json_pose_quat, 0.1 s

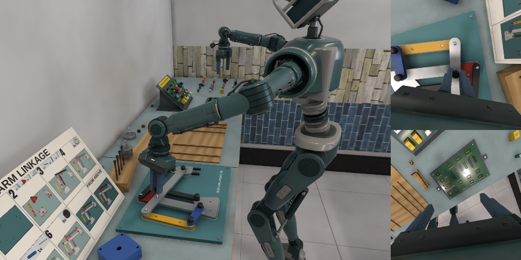R 537 -265 241, 0 0 -100, 0 -100 0, 110. L 324 673 73, 2 18 -98, 99 -15 -1, 17. Base. Camera -197 1296 652, 46 -78 -42, -86 -51 -1
{"right": {"position": [0.537, -0.265, 0.241], "rotation": [0.000, -1.000, 0.000, 0.000], "gripper": 0.110}, "left": {"position": [0.324, 0.673, 0.073], "rotation": [0.064, -0.754, -0.651, -0.065], "gripper": 0.017}, "base": [0.000, 0.000, 0.000]}

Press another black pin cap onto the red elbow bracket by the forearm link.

{"right": {"position": [0.537, -0.266, 0.240]}, "left": {"position": [0.324, 0.673, 0.069], "gripper": 0.009}}
